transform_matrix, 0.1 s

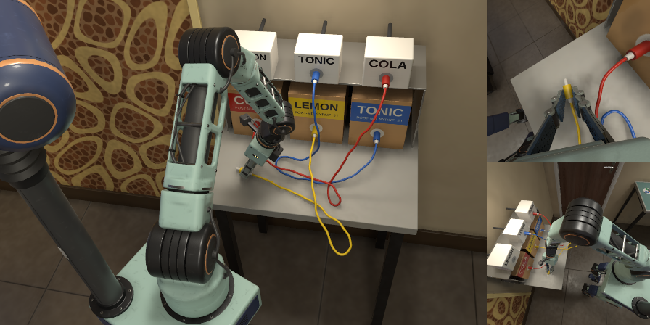R 464 204 847, -4 42 -90, 100 10 0, 19. Base. Camera -242 -425 1960, 49 44 -75, 58 -81 -10
matrix: -0.088 0.995 -0.042 0.464 0.901 0.098 0.424 0.204 0.426 -0.001 -0.905 0.847; gripper: 0.019
base: 0.000 0.000 0.000

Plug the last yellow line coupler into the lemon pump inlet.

matrix: -0.088 0.995 -0.042 0.465 0.901 0.098 0.424 0.202 0.426 -0.001 -0.905 0.851; gripper: 0.000
